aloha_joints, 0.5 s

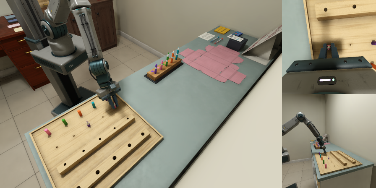R joints 7 43 -16 106 42 16 -37, 603 -195 39, 32 -12 -94, -34 -94 0, 13. Torso joints 517. Camera 942 -566 657, -30 61 -73, 89 46 2
[0.129, 0.754, -0.284, 1.846, 0.734, 0.272, -0.642, 0.12, 0.517]

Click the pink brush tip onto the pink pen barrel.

[0.013, 0.709, -0.389, 1.849, 0.737, 0.346, -0.601, 0.00, 0.517]
